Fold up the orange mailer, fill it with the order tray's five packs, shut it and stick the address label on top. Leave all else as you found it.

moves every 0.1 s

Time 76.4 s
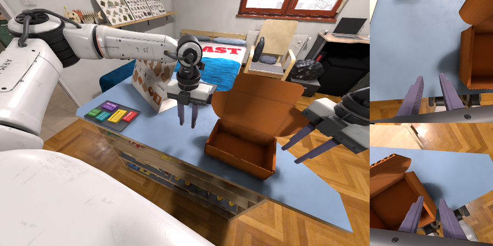C546 R585590300486599503529507405034e620529229 L499592338501600500595499468046e425518327 E528546

R507490489497532507500 L447501516500477501507
R507491491496532508500 L450500519500475501500
R507491492495531508500 L453500521500474501506e466503484
R506490493495531509500 L456501523500474501500
R506489494494531509500 L458501523500475501507
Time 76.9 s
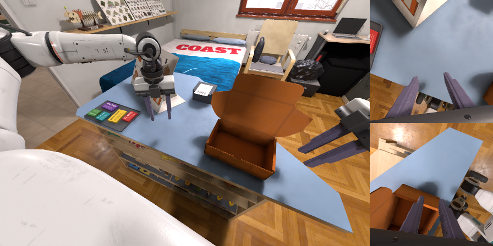C546 R588584295475596507469499405034e624528219 L472593349501600500599499515059e403521319 E528546

R506490495493531510500 L459500523500475501500
R506490496493531510500 L460500524500474500506
R506489497493530511500 L459500523500474500500
R505488499492530511500 L458500522500475501507
R505489500491530511500e502498488 L457500522501475501500
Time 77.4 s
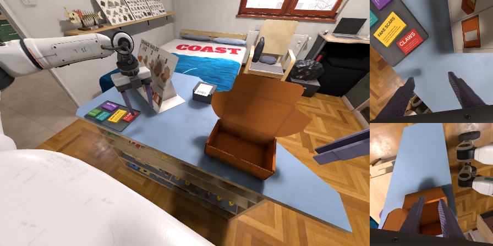C546 R590579293463592513427479435034e625529211 L452593360501600499582500557079e393526312 E528546

R505489501491529512500e501495491 L457501522501475501506
R505488502490528513500e501498493 L457503522500474501500e492501492
R505488504489528513500e501501495 L460506521500476501500
R505489505488528513500e501500497 L473516514501484500500
R504490505488525513500e500499498 L486527506500492501500
